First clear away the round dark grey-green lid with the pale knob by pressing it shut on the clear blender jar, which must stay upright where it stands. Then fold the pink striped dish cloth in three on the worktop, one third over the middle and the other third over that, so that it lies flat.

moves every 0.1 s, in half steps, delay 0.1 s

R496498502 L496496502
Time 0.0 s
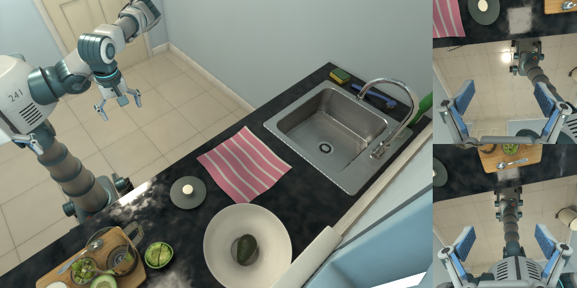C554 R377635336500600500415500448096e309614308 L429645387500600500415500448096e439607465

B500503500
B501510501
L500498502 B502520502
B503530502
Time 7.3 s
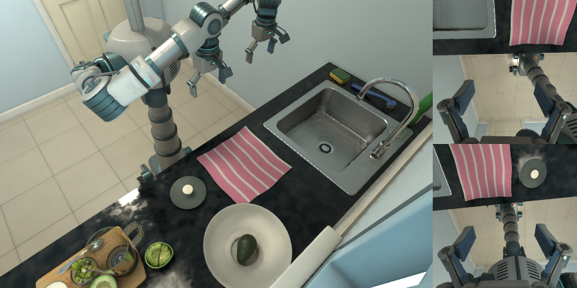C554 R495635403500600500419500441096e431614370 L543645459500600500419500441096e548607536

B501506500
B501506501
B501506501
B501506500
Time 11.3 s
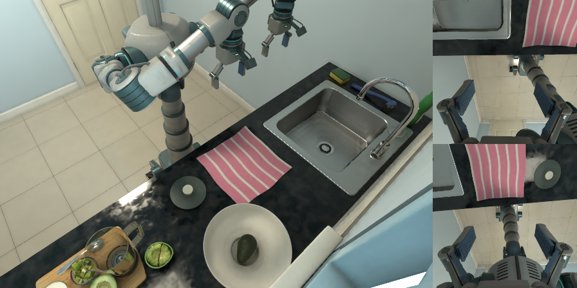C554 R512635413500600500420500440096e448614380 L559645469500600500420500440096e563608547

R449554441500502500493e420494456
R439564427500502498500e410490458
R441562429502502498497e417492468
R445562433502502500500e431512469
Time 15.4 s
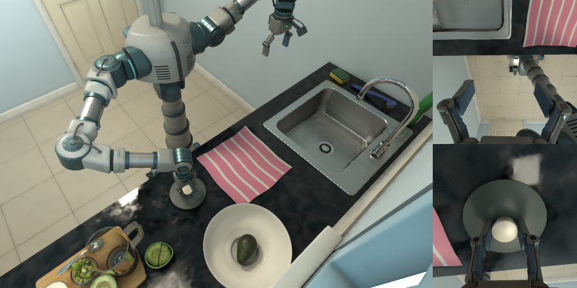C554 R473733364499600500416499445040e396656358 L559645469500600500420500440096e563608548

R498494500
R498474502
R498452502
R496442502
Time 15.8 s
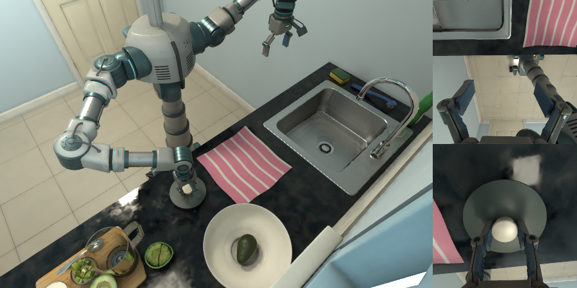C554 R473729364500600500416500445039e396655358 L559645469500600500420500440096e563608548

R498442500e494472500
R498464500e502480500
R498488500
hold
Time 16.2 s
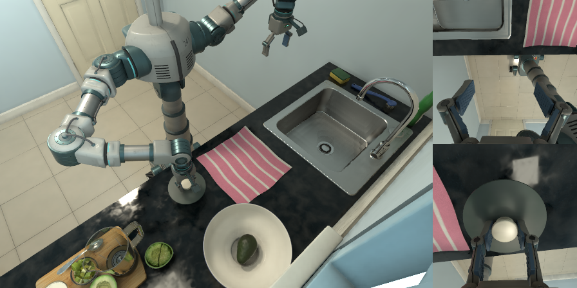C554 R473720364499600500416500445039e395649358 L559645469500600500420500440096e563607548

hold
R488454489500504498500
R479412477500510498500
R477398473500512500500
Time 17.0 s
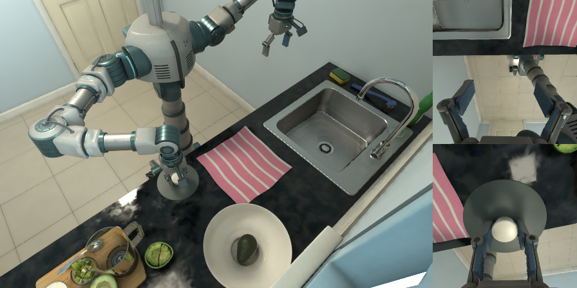C554 R466691355500600500410500456039e386638360 L559645469500600500420500440096e563608548

R462412450500514502500
R453426442500516500500
R445442433500518500500
R440460425500518500500
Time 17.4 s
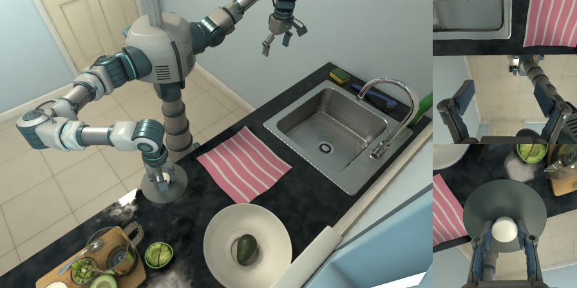C554 R458676344500600501406500466039e382634362 L559645469500600500420500440096e563608548

R440474421498518500500
R438488419498518502500e484500505
R436496419498516502500e486498505
R436498419498516500500
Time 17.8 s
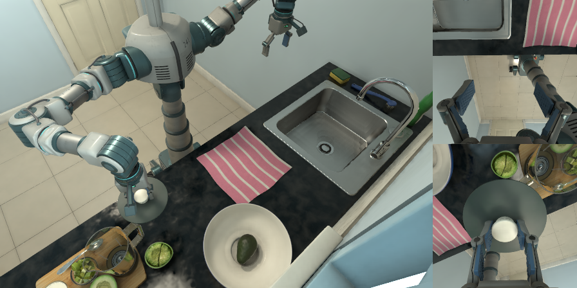C554 R445672327500600501402500478039e377634364 L559645469500600500420500440096e563608548

R436500421498516500500
R436500421498516502500
R436500421498518502500
R441510427496516502500
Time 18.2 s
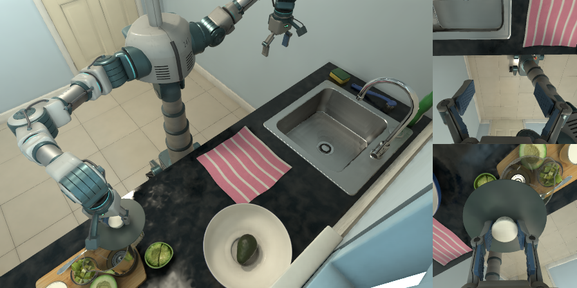C554 R429672307500600502400500493039e376635364 L559645469500600500420500440096e563608548

R453524438496514502500
R470536461
R485540481
R494526494498500500500
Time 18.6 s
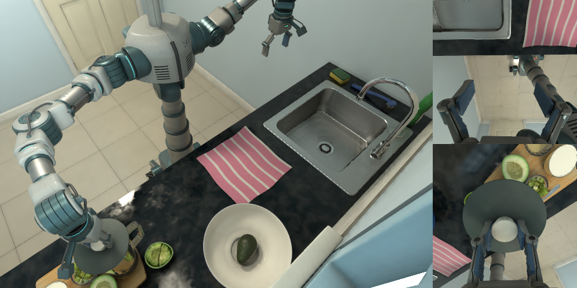C554 R422679297500600501400500499039e378638363 L559645469500600500420500440096e563608548

hold
hold
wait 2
R500496504
R502496506
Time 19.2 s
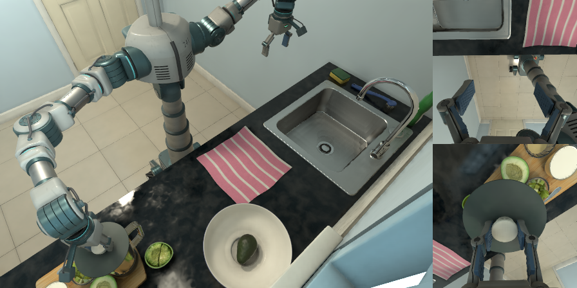C554 R422681297500600500400500499039e378638363 L559645469500600500420500440096e563608548

hold
hold
hold
R500504508
R499514514
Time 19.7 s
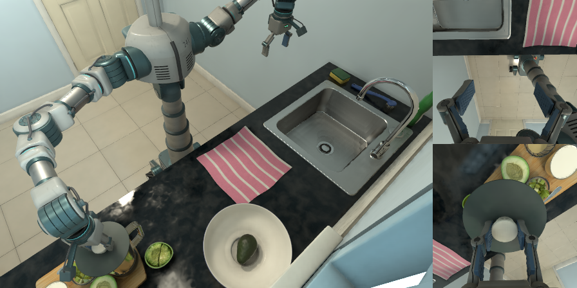C554 R422681297500600500400500499039e377638363 L559645469500600500420500440096e563608548

R499516512
R500516506
R500516504
R500514502
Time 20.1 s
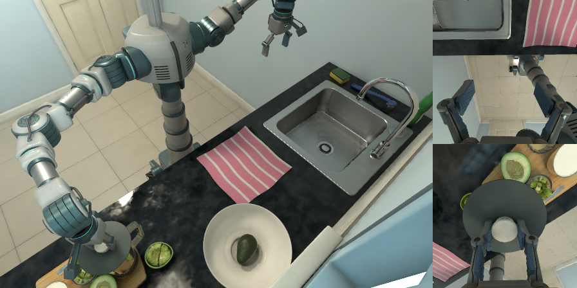C554 R422685299500600500400500499039e375640363 L559645469500600500420500440096e563608548

R500506502
hold
hold
hold
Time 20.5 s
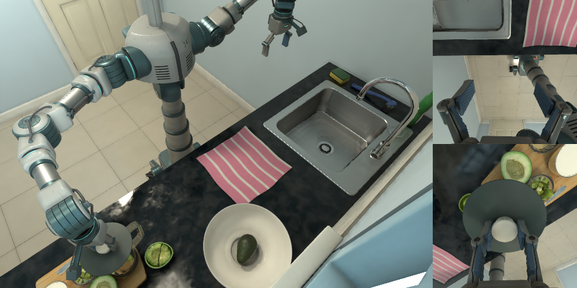C554 R422687298500600500400500499039e375641363 L559645469500600500420500440096e563608548

R498506504
R498512504
R498518504
R498522504
R500524504
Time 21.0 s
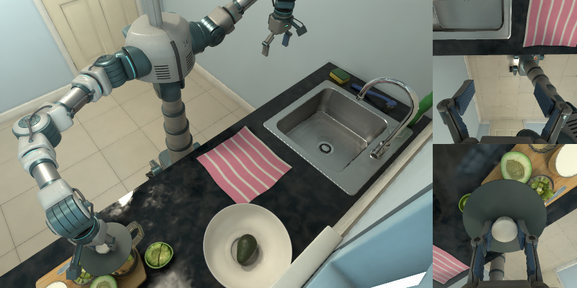C554 R422687299500600499400500499039e375641363 L559645470500600500420500440096e563608547

hold
hold
R498522502
R498512502
R500500502e502496500
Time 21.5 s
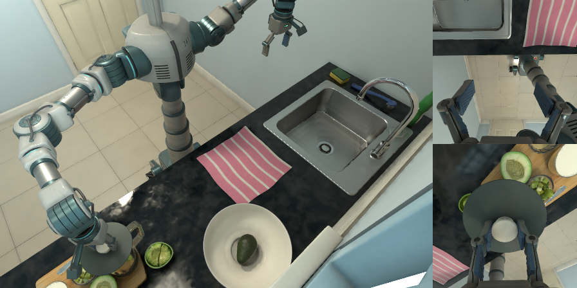C554 R422687299500600499400500499039e375641363 L559645470500600500420500440096e563608547

R500488502e504488500
R498478504
R498476506
hold
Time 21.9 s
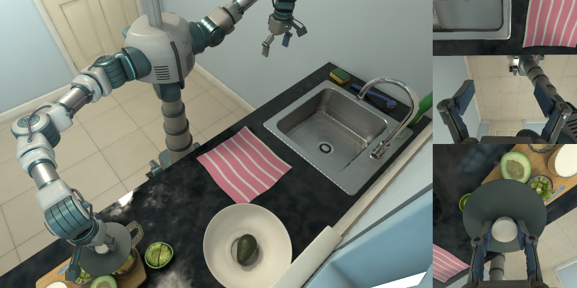C554 R422685298500600500400500499039e375639363 L559645469500600500420500440096e563608547

hold
hold
R502496504
R500502504
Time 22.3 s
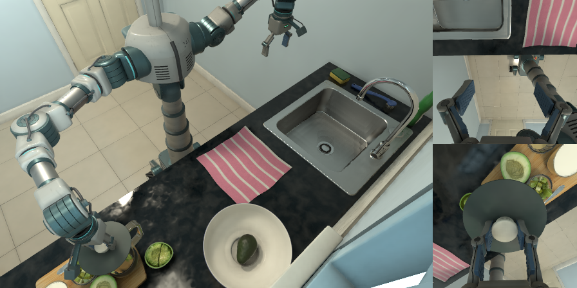C554 R422685299500600500400500499038e375639363 L559645469500600500420500440096e563608548

R498504504
R500502504
hold
hold
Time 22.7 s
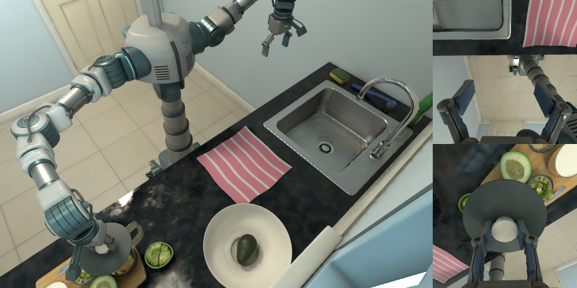C554 R422687298500600500400500499038e375640363 L559645469500600500420500440096e563608548

hold
R500494506500500500531 L500498504500500500464
hold
hold
hold
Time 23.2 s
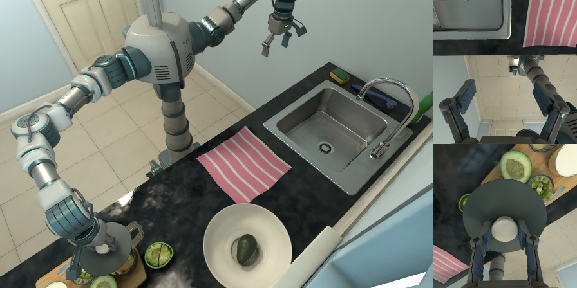C554 R422687299500600500400500499054e375640363 L559645469500600500420500440080e563607547

hold
R500498502
R500472504
R500426506 L500498504
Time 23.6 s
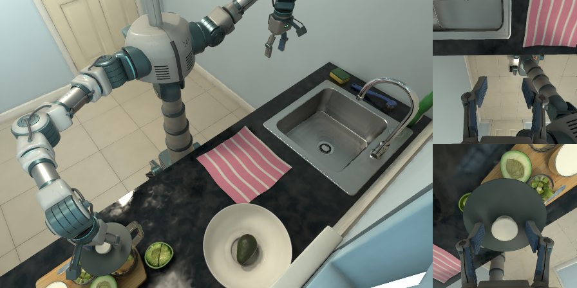C554 R422686299500600500400500499070e375639363 L559645469500600500420500440060e563607547

R507400520500504500500
R522404545500508500503
R539432568500514500496
R550468584500520500500
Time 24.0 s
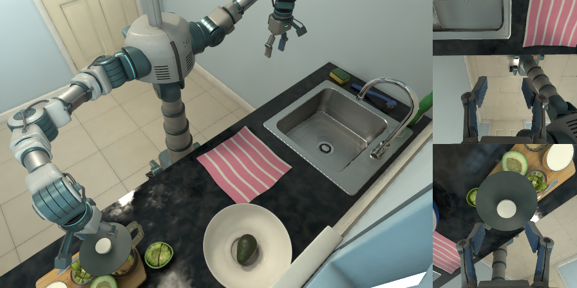C554 R425667305500600500400500503073e375633365 L559645469500600500420500440060e563607547

R554496595500522502491
R553508601502522500500e488498505
R555512603502522498500
R555512603502522498500
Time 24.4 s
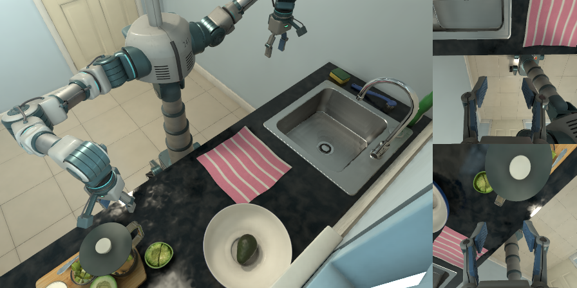C554 R437667325500600499402500519062e371633366 L559645469500600500420500440060e563608547

R555512601502522500495
R555510601504522500500
R555510601504522498497e524488493
R553512601502522498500e530484493
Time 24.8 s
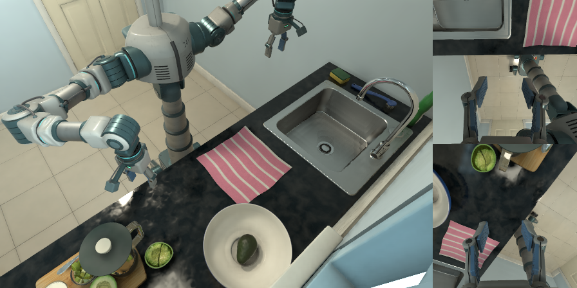C554 R448669344499600499406500534057e373632365 L559645469500600500420500440060e563608547

R551518599502522498500
R553526597502522498497
R554534595502522500495
R550542590502522500500
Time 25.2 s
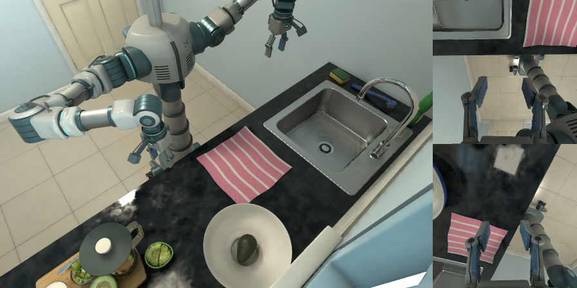C554 R460673364500600499413501549051e380630364 L559645469500600500420500440060e563608547

R548554586502520498500e561498489
R544564582502520498500
R540570578502520498495
R536574574502520498500
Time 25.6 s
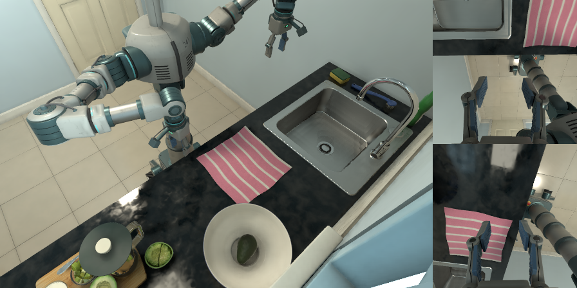C554 R471685382499600499422500562049e394629361 L559645469500600500420500440060e563607547

R535578574502518498500
R535582574502518498500
R535582574502518498496e584534502
R535582574502518498500e588536508
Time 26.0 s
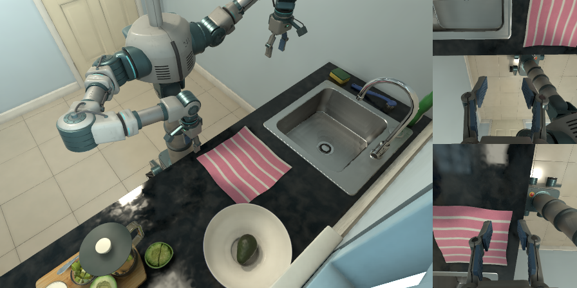C554 R479702398499600499431500573044e411635360 L559645469500600500420500440060e563608547

R527562555500514498500
R511528529
hold
R494500502
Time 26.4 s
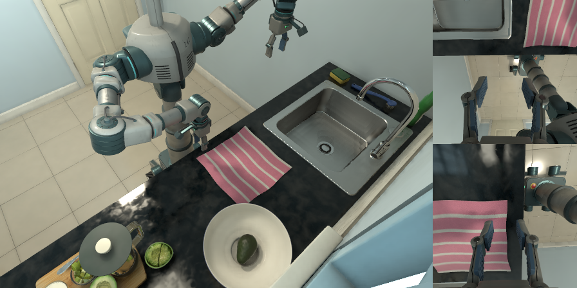C554 R485715409499600499439500579040e425640361 L560645469500600500420500440060e563607547

R496500500502500498500
hold
hold
hold
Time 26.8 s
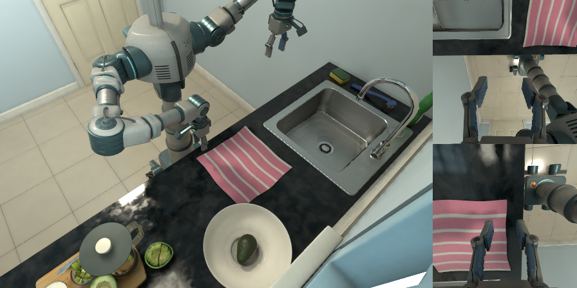C554 R485715409500600500439500579040e424641361 L559645469500600500420500440060e563607547

hold
R494498500 L494494502
L492494502
hold
R496498500
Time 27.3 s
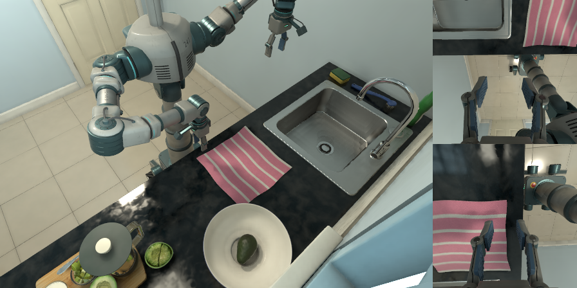C554 R485715409500600500439500579040e424641361 L559645469500600500420500440060e563607547

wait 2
L498498502
L502500504500494500500
L508504508498488500500
L513510515498482500500e501514516
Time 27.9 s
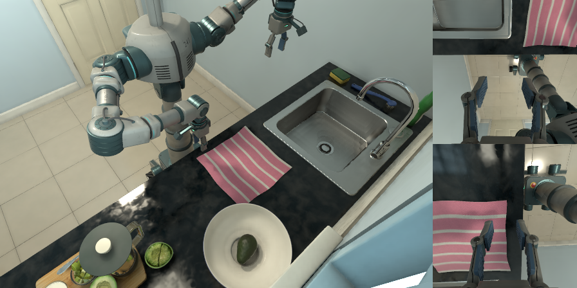C554 R485715409500600500439500579040e424641361 L560645470500600500422500438060e563609548

L517516519498474502500e499518522
L519522523498468504500e501526524
L523528525498464504500e503534528
L525536525498460504500e503538528
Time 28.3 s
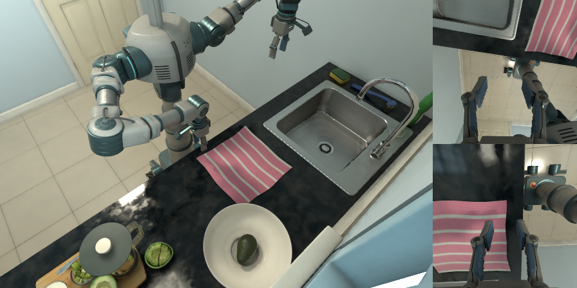C554 R485715409500600500439500579040e424641361 L564649474498600498434497425060e563613553

L523544525498456506500e505546528
L519550523498454508500e507552526
L515558519498452508500e507556522
L509564512500452510500e509562516
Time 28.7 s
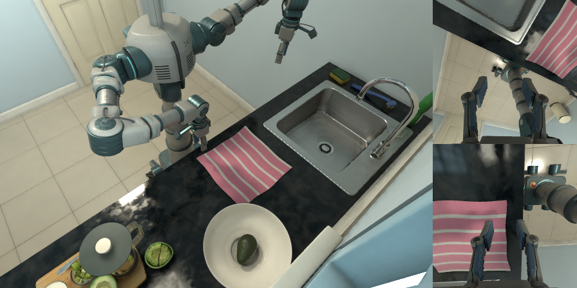C554 R485715409500600500439500579040e424641361 L570659479494600494462492408060e564624559

L502570504501454512500e514568507
L492572494501454512500e514570503
L483574483501456512500e516568491
L475574473503460512500
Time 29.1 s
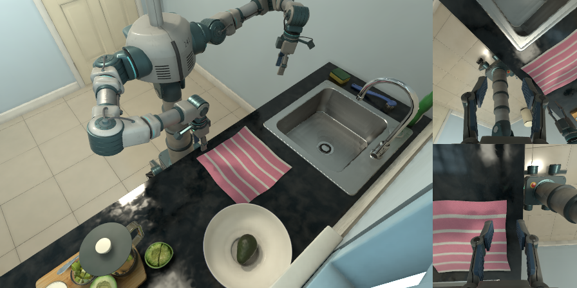C554 R485715409500600500439500579040e424641361 L570678479487599490503490400060e568642561

Re504500502 L468570464505464512500e526576465
L458566456508468510500e528574457
L452560448508470508500e526564449
L447554445508474504500e527548441
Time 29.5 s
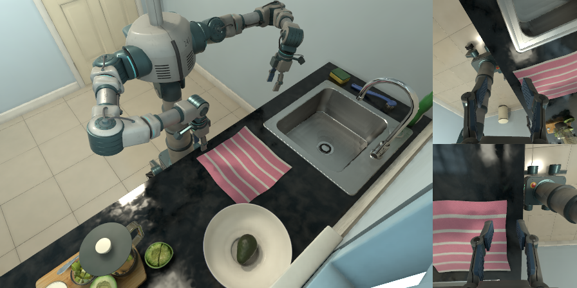C554 R485715409500600500439500579040e424641361 L565692472481598490527496404060e572654555

L441546445508478502500e525536435
L440538447508480500500e523530435
L442534453508482496500e519520431
L446530459506484492500e517510435
